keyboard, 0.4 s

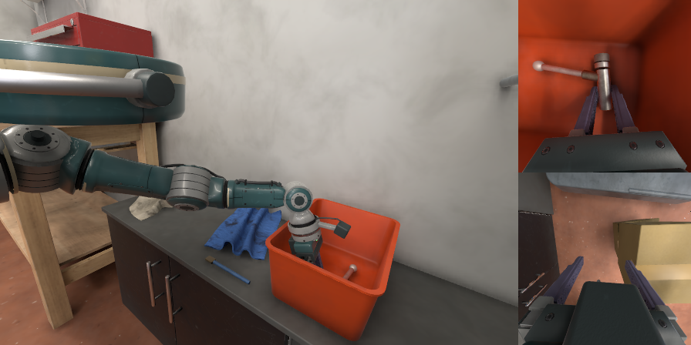R -222 315 55, 0 100 0, -57 0 -82, 80. L 162 414 419, 31 94 -15, -44 0 -90, 25. Camera 433, 2 31 95, 100 -5 0

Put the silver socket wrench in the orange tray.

L> r5 s1 z15
